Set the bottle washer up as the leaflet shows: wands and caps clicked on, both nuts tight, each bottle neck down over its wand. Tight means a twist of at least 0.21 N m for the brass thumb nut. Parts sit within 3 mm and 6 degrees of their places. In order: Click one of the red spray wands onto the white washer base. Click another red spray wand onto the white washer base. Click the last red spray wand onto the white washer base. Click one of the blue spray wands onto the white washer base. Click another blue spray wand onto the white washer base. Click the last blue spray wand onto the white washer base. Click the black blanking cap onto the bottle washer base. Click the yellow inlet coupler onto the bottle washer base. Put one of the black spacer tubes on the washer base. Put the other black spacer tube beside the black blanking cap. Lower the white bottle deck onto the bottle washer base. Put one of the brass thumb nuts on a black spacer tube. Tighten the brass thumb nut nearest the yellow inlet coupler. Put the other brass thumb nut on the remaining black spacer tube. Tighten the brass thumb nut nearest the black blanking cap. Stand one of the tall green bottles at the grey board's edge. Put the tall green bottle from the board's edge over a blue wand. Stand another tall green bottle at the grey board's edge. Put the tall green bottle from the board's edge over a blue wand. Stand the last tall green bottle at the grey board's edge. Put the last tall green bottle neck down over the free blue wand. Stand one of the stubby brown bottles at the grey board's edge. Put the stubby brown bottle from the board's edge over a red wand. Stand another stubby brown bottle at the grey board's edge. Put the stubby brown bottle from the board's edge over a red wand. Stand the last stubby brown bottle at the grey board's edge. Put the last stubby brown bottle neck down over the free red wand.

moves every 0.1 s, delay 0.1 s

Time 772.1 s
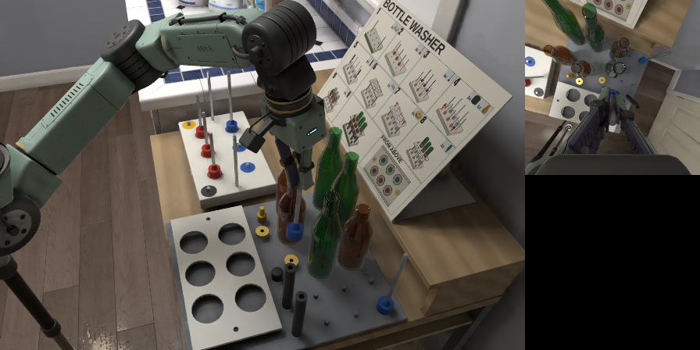C545 R517619379518598501557490419006e443597431

R475496564502499501500
R482503566504499500500
R487507565505499500500e462504521
R487510566505499499500e456497518
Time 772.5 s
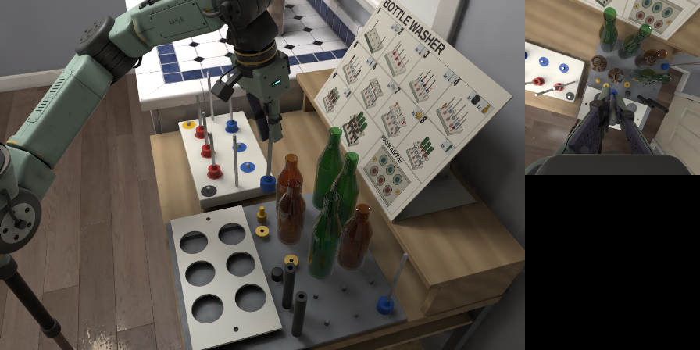C545 R508619407518598505558494419006e426600443

R484510565505499498500e458504517
R481514566504499498500e461513517
R481520564503499498500e464519516
R481524560503499499500e461511511
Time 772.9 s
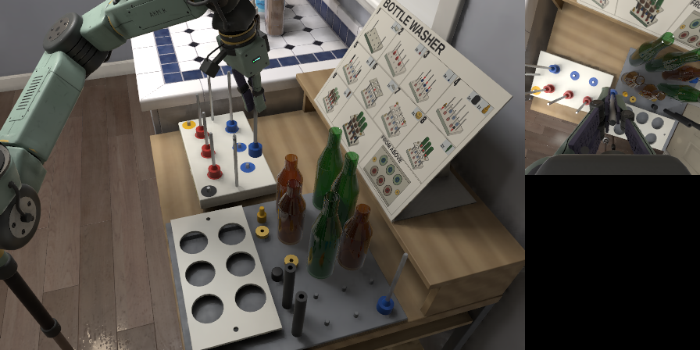C545 R499627439521597511559496419006e409605450

R480526558504499500500e461508508
R481527554e468513507
R483529546502500499500e474519507
R488526533502500499500e482517505
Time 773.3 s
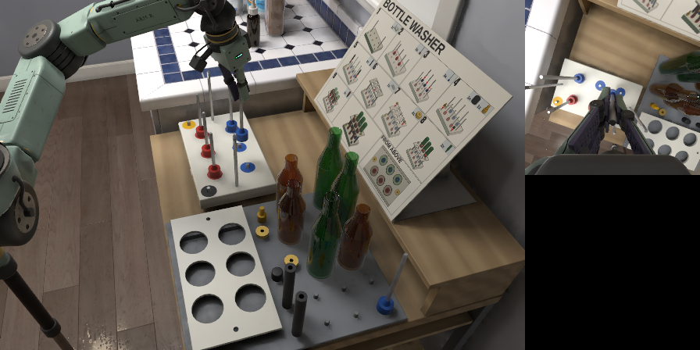C545 R491639461521597515559499420006e394611453

R494521520502500500500e490512503
R499517508
R499514502
R499508500
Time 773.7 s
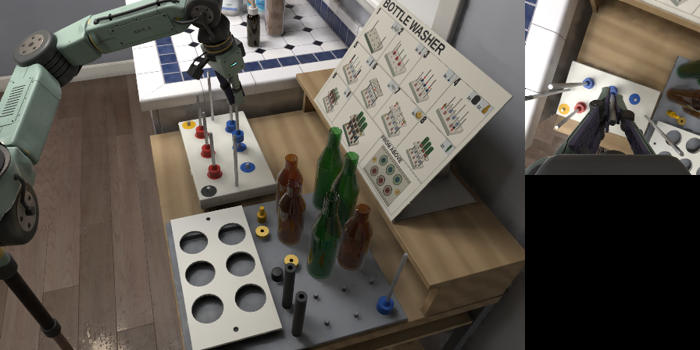C545 R490646465521596516559500419006e391616454

R500502499
hold
hold
R500501502500500499500
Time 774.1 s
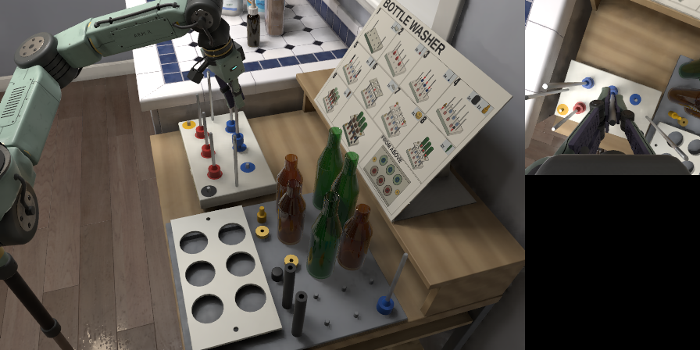C545 R490647464521596516559500420006e391616454

R501502503
R501503502501500499500
R501503500
hold
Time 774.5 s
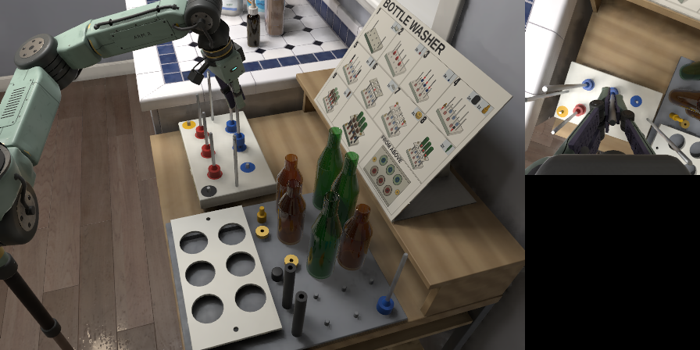C545 R490648465523596517559500420006e390617454

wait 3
R500499500
R500500501
R500503501
R500506500
R500506500
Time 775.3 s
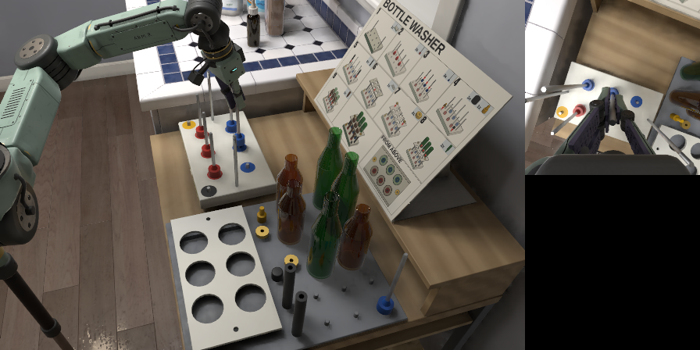C545 R490649466523596517559500420006e390618454

R499506500
R499506500
R500506500
R500505500
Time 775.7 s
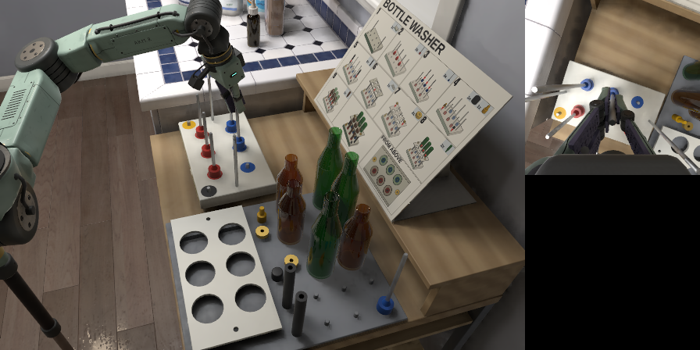C545 R490651465523596517559500420006e390620455

R500504500
hold
hold
R500500500500500500500
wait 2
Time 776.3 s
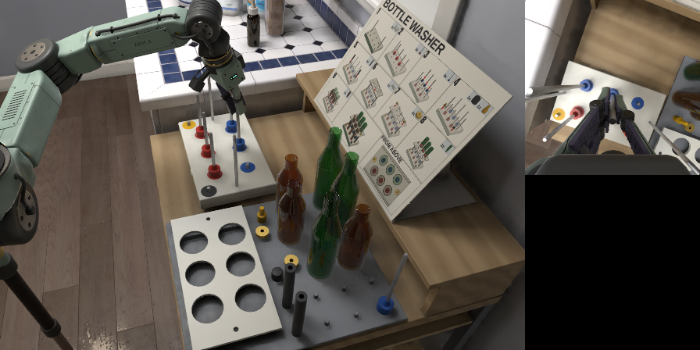C545 R490652465523596517559500420006e390620455

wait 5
R500500500500500500521
hold
hold
hold
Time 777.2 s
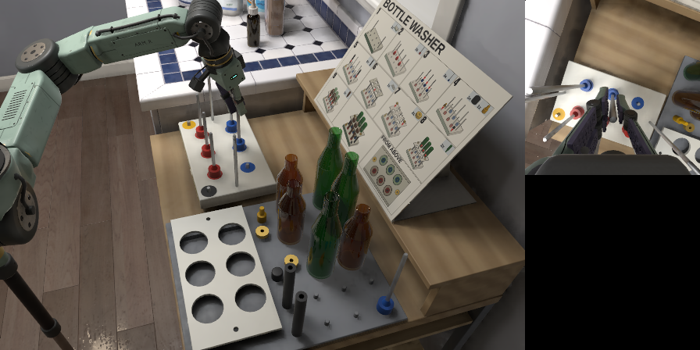C545 R490652465523596517559500420021e390620455

hold
hold
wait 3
R500492500499500501500
R500480499
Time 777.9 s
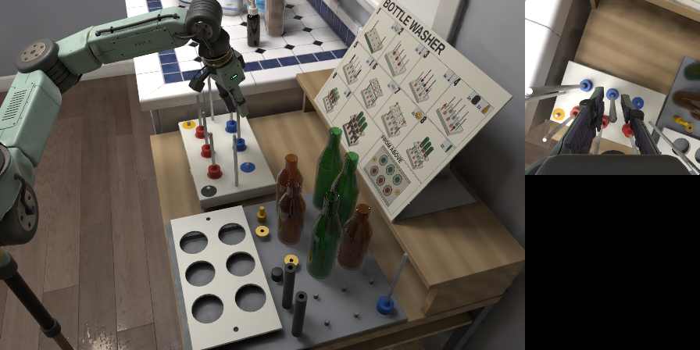C545 R490651466523596517559500420028e390619455

R501463499
R502447499e511471493
R504440494500501499500e513467491
R505441487499502499500e514467489
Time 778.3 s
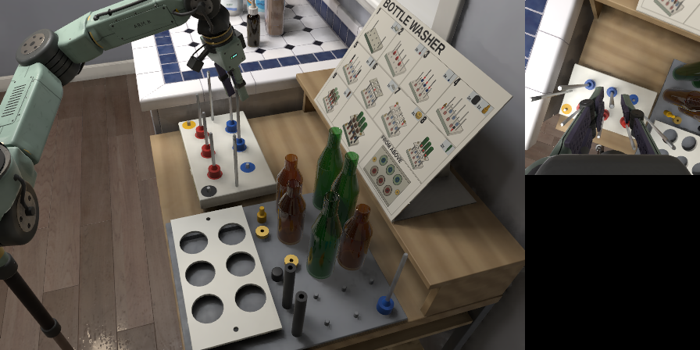C545 R491633465523596516559500419028e395609452

R510452479499502498500
R516468472499503497500
R524489463498504497500
R530507455498505497500e522502498
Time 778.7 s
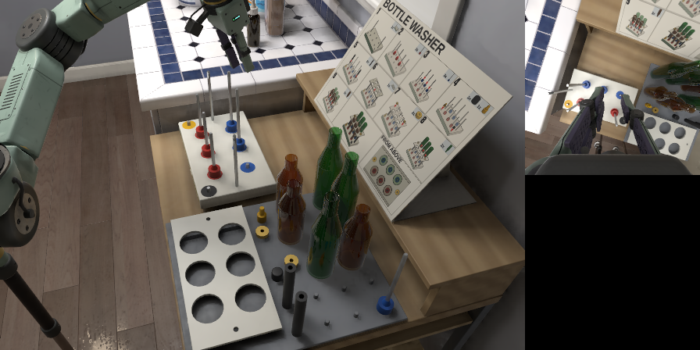C545 R497615454527595513556496417028e403601449

R533517451498505497500e523504498
R533520449498504497500e526505497
R533516446499503498500e532501493
R534510446500502500500e538496487
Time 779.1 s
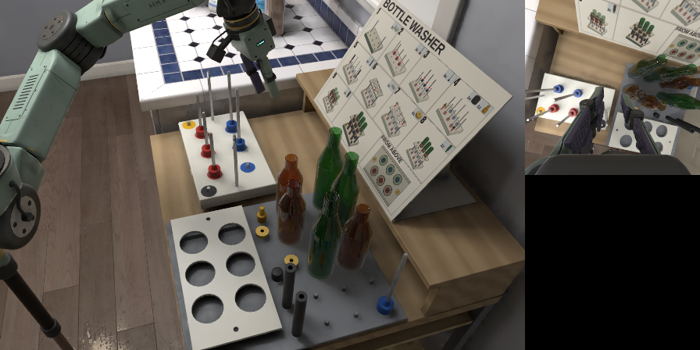C545 R512622432531595509550492414028e415602447

R535505445500502501500e543491480
R537502444501502502500e546489474
R537498446e548488469
R537496447501501502500e547489464
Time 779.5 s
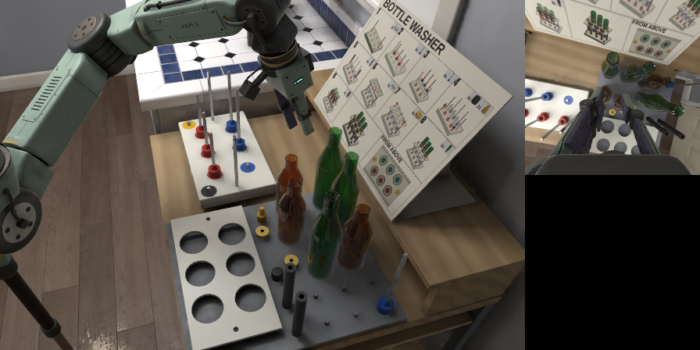C545 R528623408529595509548494412028e436597436

R535499449501501502500e544492462
R535505446501501501500e542497460
R533510444502501500500e540501458
R533513441501502500500e540504454
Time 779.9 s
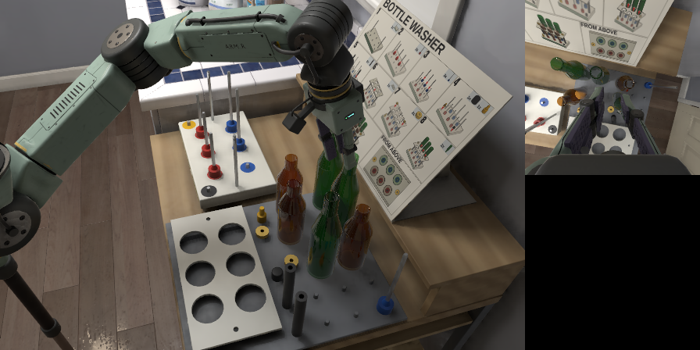C545 R544624385526596511547497412028e456595418

R531517443501502501500e535507454
R528522447501501501500e531510454
R524524458e524513463
R520526469500501500500e518514472
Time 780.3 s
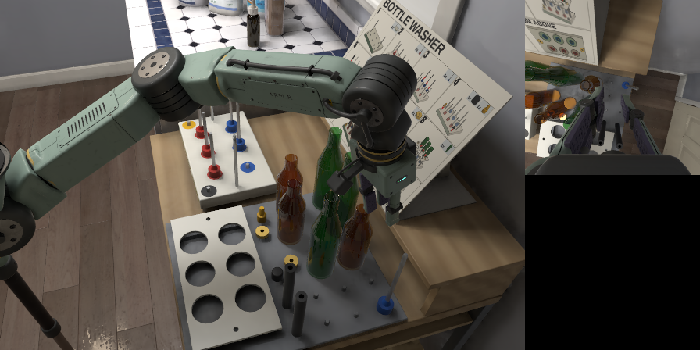C545 R558634358524596512545500411028e470600397

R515527483
R511527496
R509528504
R509528505
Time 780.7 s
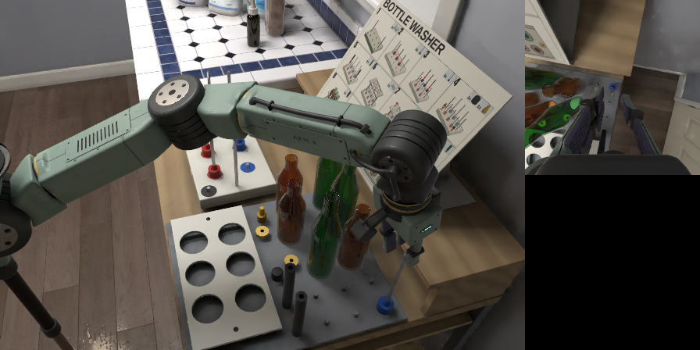C545 R564646354524596512544500410028e474606394

R508525504
R506523502
R504515502e500503502
Re500498500
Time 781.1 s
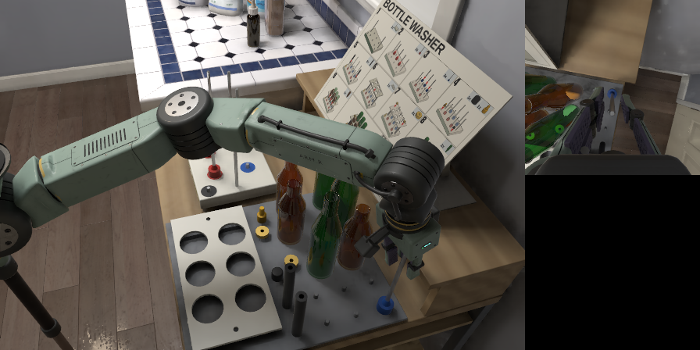C545 R567655355524596512544500410028e476611395

hold
R499500500
hold
R500500500500500500472
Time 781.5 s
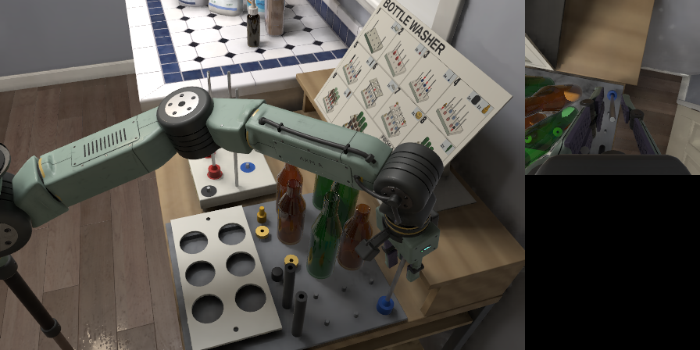C545 R567655356524596512544500410028e475610395

R499501499
R497504499
R497504500
hold
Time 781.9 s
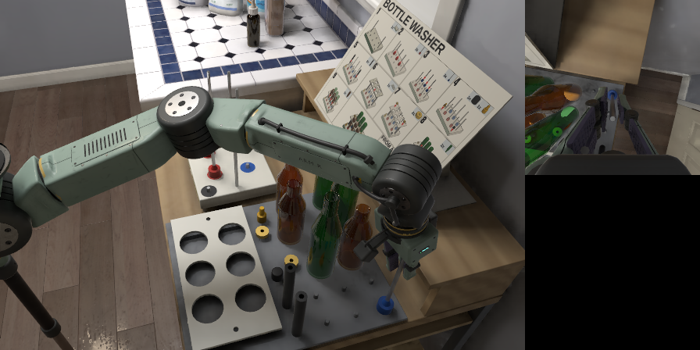C545 R566656355524596512544500410008e475611396

hold
R500495500
R500489499
R499481500
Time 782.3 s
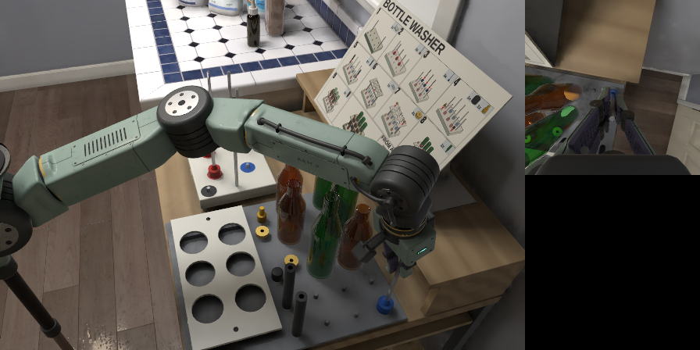C545 R566655356524596512544500410007e475610395

R498474502
R492464508500499498500
R486454514499499497500e486476514
R483447520499500497500e482472516
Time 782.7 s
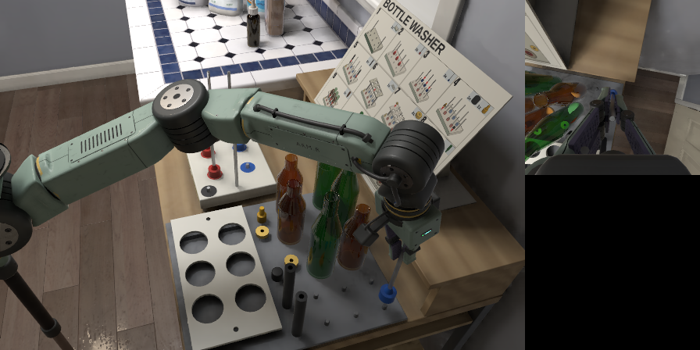C545 R563642358526596512545499411006e471602398

R481444523499500497500e480473516
R479445523499499497500e481478516
R477446524500499497500e483484516
R475447528500499497500
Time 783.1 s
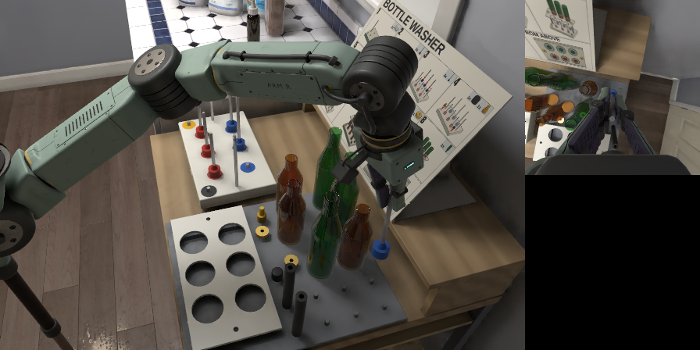C545 R554617367531595510545495411006e463593405

R475452533500499497500
R472459541501500497500
R470469546502500498500e468488528
R469483552503499499500e466493532
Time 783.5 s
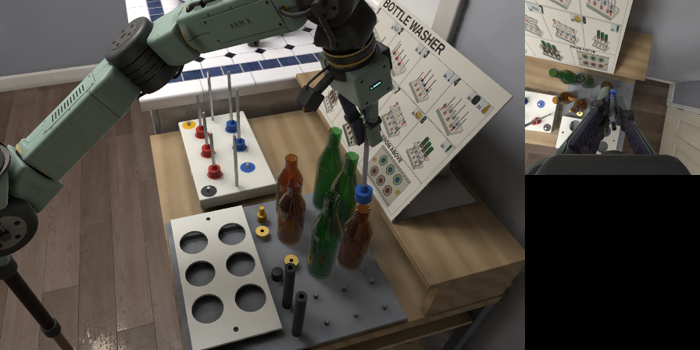C545 R542597383536593511545493411006e450586416

R469497555503500500500e467501535
R468507556502501502500e466509537
R466512554500501504500e466513534
R463518551499501505500e465517534
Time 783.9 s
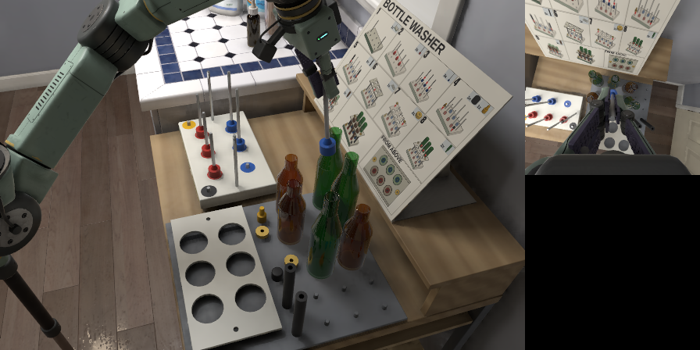C545 R528596406536592514545497411006e435589432

R462525548499501505500e461516532
R465533543499501505500e460518528
R468539539499500505500e465523525
R472543538499500505500e468528523
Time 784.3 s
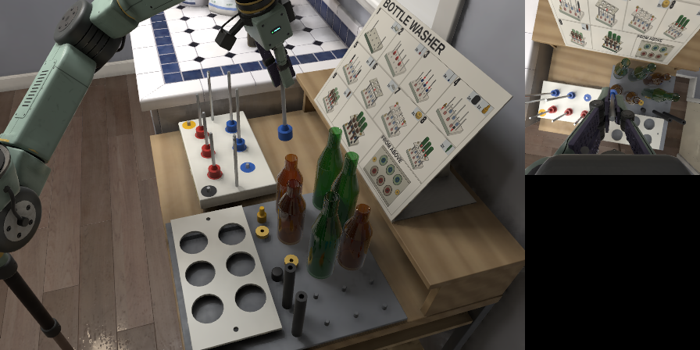C545 R510611428529595513544498410006e417598445

R475545538499500504500e470529520
R477548536500499503500e468525516
R479547530500499503500e468521512
R483542521e476520509
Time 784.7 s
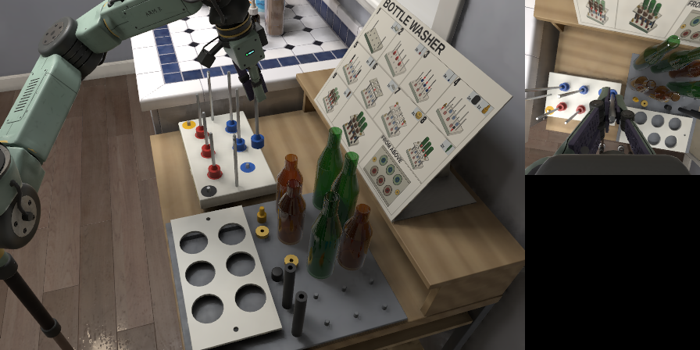C545 R500629442525596512544500410006e403609452

R490534512
R496524504
R499516501
R500508499
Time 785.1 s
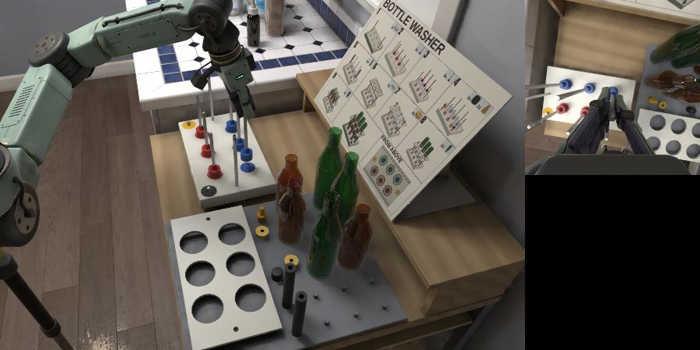C545 R496643446524596512545500410006e398617454

hold
R500500500
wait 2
R499502500501500499500
R499504499
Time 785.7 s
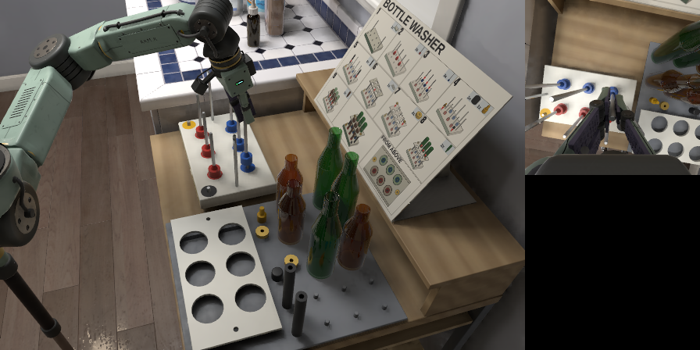C545 R496644446524596512545500410006e398617454

R499505499501500499500
R499505500
R499505500
R500505500
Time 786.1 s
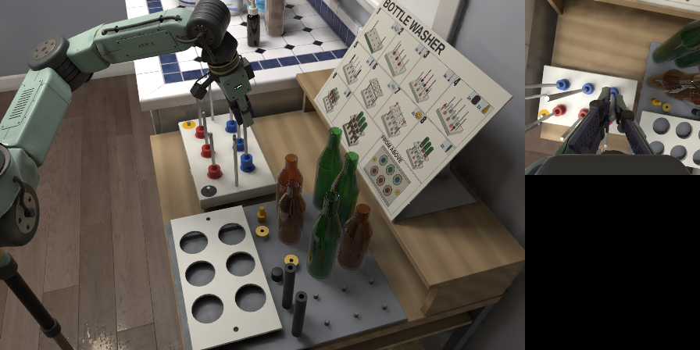C545 R496646446525596513545501410006e397618455

R500507500
R500509500
R501501500
hold
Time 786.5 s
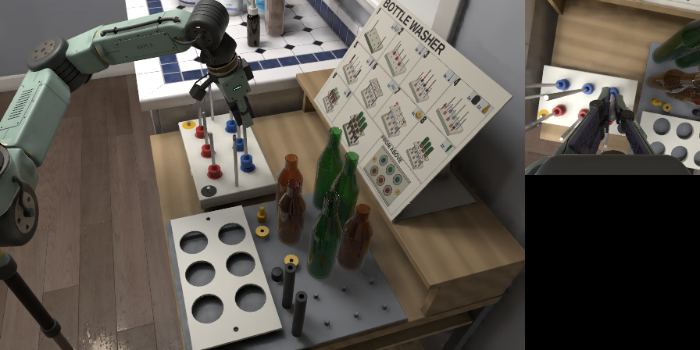C545 R496646446526596514545501411006e397619455

R501501501
hold
hold
hold
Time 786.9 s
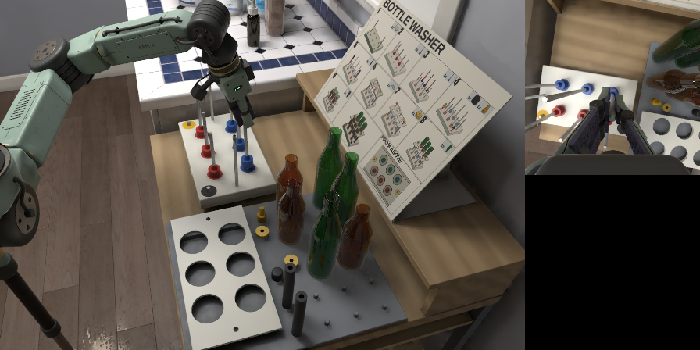C545 R496646446525596513545500410006e397619455

R500499500
R500497500
R500496499
R501499499
